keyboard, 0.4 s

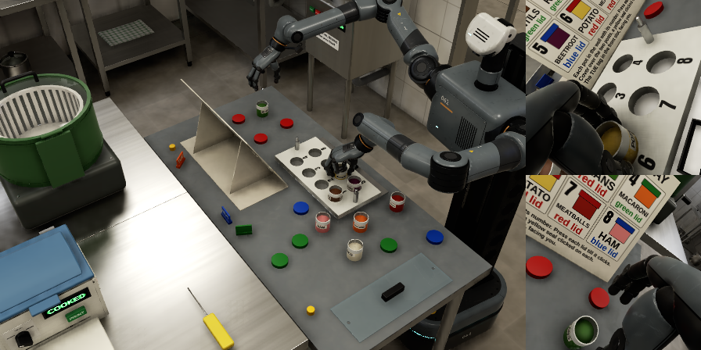R -25 1205 1785, 0 100 0, -90 0 -43, 70, tips 17 3 124, 28 90 124, 6 90 125, -13 40 67. L 222 1306 1403, -1 100 0, 100 1 -4, 38, tips 16 -20 124, 26 -74 125, 6 -74 125, -14 -43 56. Base. Camera 1349, -2 68 73, 100 3 0

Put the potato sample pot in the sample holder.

L> z7 thumb -1 17 2 index 0 -10 1 middle 0 -11 2
